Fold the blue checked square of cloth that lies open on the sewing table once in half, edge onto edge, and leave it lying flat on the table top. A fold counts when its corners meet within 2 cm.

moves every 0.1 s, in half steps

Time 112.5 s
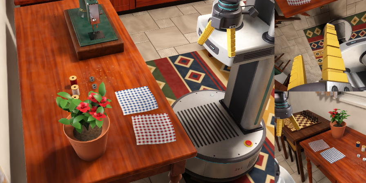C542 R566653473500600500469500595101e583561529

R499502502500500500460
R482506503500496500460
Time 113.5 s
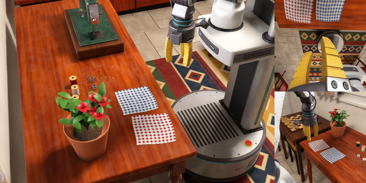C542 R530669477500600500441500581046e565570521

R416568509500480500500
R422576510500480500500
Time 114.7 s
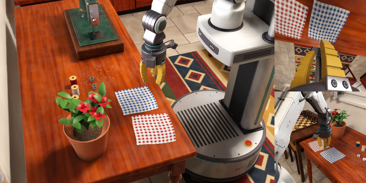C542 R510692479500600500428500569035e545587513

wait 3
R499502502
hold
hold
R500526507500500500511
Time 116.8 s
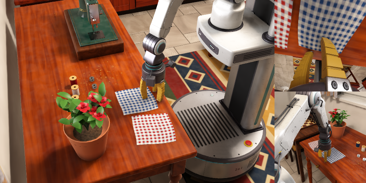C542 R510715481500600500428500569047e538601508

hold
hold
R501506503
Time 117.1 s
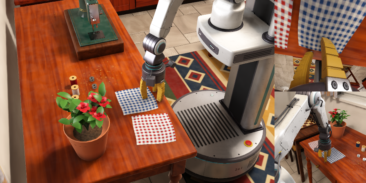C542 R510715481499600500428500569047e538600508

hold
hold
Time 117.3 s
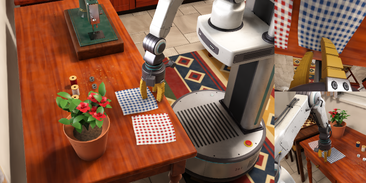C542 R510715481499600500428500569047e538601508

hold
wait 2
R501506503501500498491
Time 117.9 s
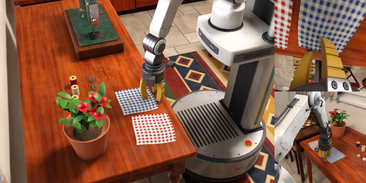C542 R510715481499600499428500569042e538601508

hold
hold
hold
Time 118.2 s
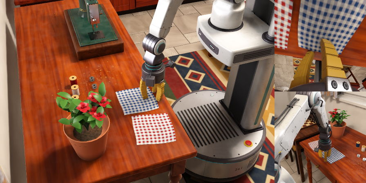C542 R510715481499600499428500569040e538601508

R502508504501500498490
hold
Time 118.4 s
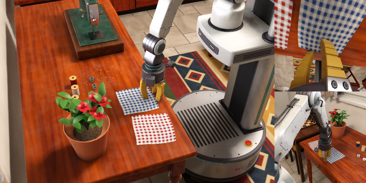C542 R510715481499600499428500569036e538601508

hold
hold
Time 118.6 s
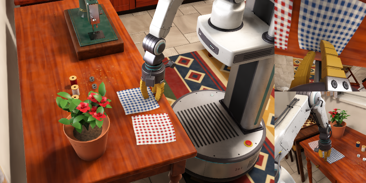C542 R510715481499600499428500569032e538601508

R503506502501500498490
hold
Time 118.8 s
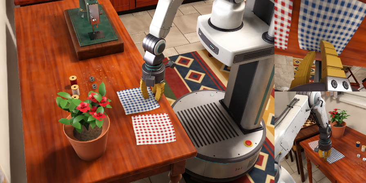C542 R510715481499600499428500569028e538601507

R502506504
R502506504
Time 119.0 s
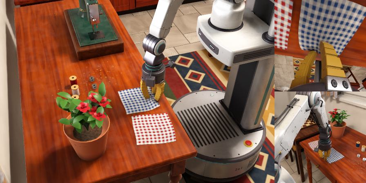C542 R510715481499600500428500569024e538601507

R502508504501500498490
hold
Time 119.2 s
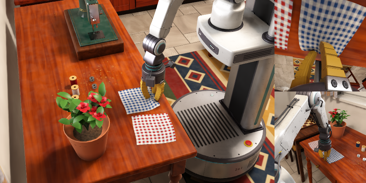C542 R510716481499600500428500569020e538601507

R502506504
hold
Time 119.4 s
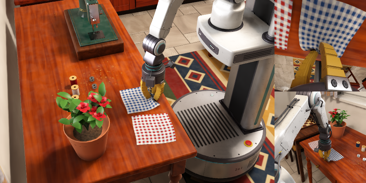C542 R510716481499600500428500569016e538601507

R502506504500500500492
R502508504500500500492
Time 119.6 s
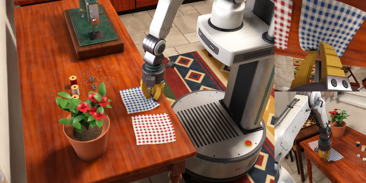C542 R510716481499600500428500569015e538601507

R502506504501500498493
R501506503
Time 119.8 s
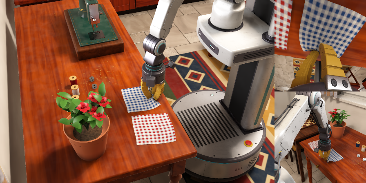C542 R510716481499600500428500569008e538601507

hold
hold
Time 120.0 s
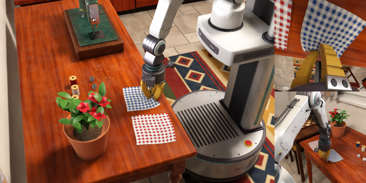C542 R510716481500600500428500569008e538601507

R501508503500500500497
hold
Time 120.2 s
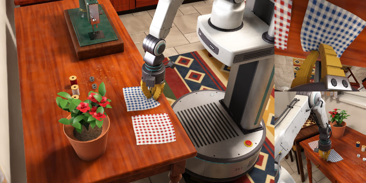C542 R510716481499600500428500569007e538601507

hold
hold
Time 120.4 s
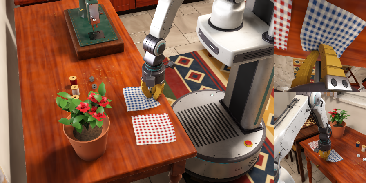C542 R510716481499600499428500569007e538601507

R497490501501500498500
R495478501
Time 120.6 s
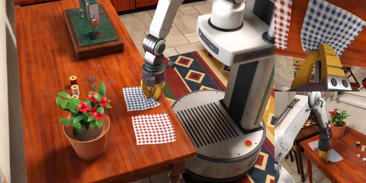C542 R510716481499600500428500569007e538601508

R491472499501500498500
R489474498
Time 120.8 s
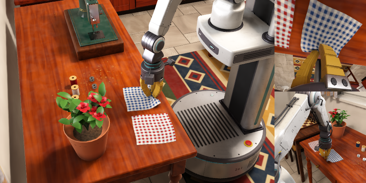C542 R509712481500600500428500569007e538599508

R491484499
R497496501500498500506
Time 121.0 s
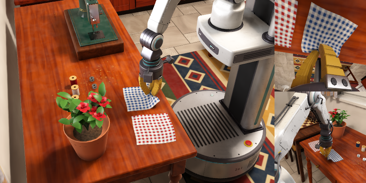C542 R508710481500600500428500569007e538598509

hold
R501500503500500500500
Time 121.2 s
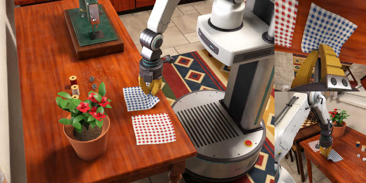C542 R508710481500600500427500569007e538598509

hold
R499502502
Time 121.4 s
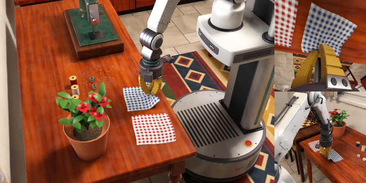C542 R508709481500600500428500569007e538598509

hold
hold
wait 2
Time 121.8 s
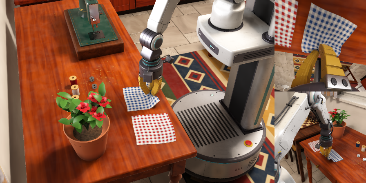C542 R508710481500600500428500569007e538598509

R490490501500504500500
R478478498500508500500
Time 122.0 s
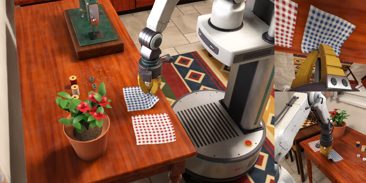C542 R507709481500600500428500570007e538598509

R469478498500510500500
R467488497500510500500
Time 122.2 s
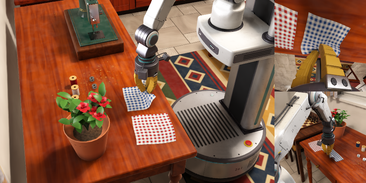C542 R503706480500600501432500573007e538597510

R465496496500508500500
R465502496499508502500
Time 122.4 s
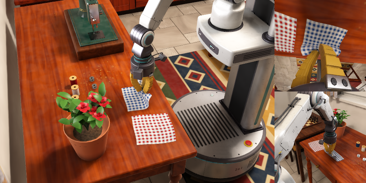C542 R500705479501600501433500575007e536599511

R467510497499508502500
R467516497499508502500
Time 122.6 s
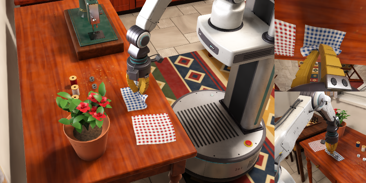C542 R496706479500600500436500577007e534601511

R472522497500506500500
R479522499500504500500
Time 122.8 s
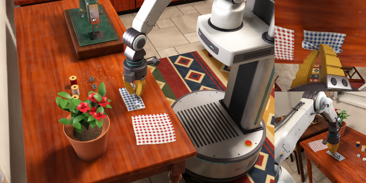C542 R494708478500600500438500578007e533605510

R488514500
R497506501
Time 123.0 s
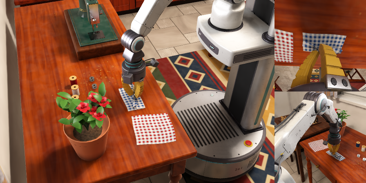C542 R492710478500600500438500579007e532607510

hold
hold
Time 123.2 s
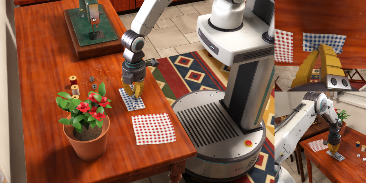C542 R492710478500600500438500579007e532607510

hold
R499502502500502500540
R499502502500502500540
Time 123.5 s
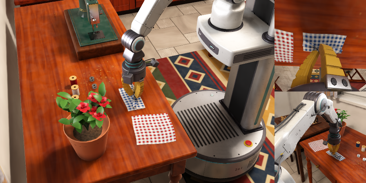C542 R492710478500600500438500579007e532607510

R501502503500500500540
R501500503500500500540
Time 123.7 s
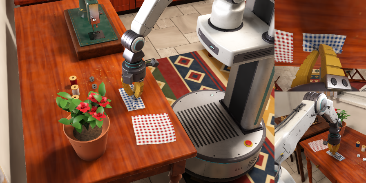C542 R492710478500600500439500579008e532607510

R500500500500500500540
R500500500500500500540
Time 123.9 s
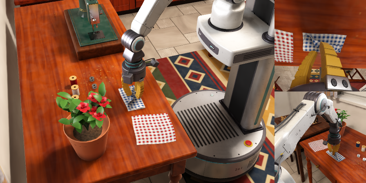C542 R492710478500600500439500579020e532607510

R501502503500500500536
R501502503
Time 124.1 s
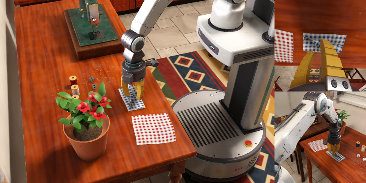C542 R492710478500600500439500579037e532607510

hold
hold
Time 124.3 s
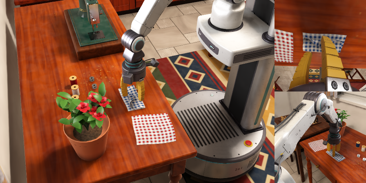C542 R492710478500600500439500579054e532607510

hold
hold
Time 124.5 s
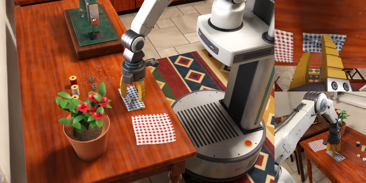C542 R492710478500600500439500579062e532607510

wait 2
R496506502500498500500
R491512504499496502500
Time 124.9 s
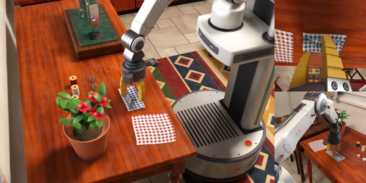C542 R492710478500600500438500579062e531607510

R486516504499494502500
R482516503500494500500
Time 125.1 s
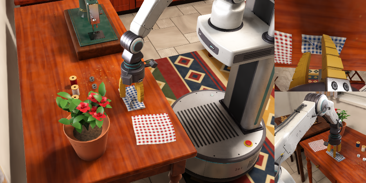C542 R490711479500600500437500577062e531609510

R477510500
R473504495
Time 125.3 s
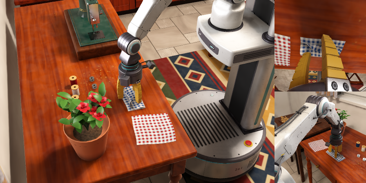C542 R488713478500600500436500577062e529611510

R469500493499500502500
R466500494498500503500
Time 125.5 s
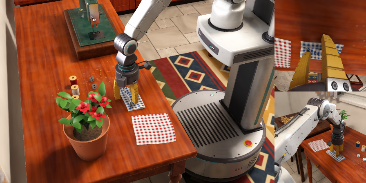C542 R485713477500600500436500577062e528614510

R466500494494500506500
R465498493493500508500
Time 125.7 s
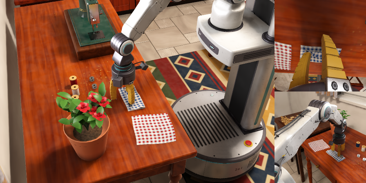C542 R482712477499600499436500577062e527616511

R464494490492500509500
R464488490491500511500
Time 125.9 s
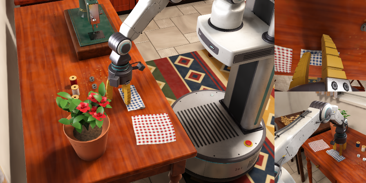C542 R477712476494600496436499577062e526617511

R468478491491500511500
R472470493491500511500
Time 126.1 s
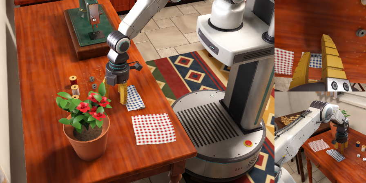C542 R474710474490599493436499577062e526616512

R480466495
R489466498498500503500
